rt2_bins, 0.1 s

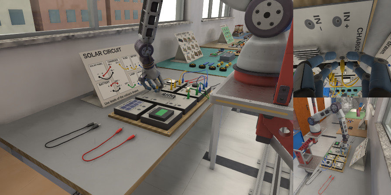R 682 -162 62, -2 -38 -92, 100 -7 1, 22, tips 18 -20 130, 18 18 128, -18 19 146, -18 -18 146. Base. Camera 128 772 451, 51 -78 -37, -84 -54 -1

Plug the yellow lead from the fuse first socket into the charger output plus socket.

0 128 128 130 128 128 128 210 128 128 128 128 128 128 128 128 128 128 128 128 128 128 128
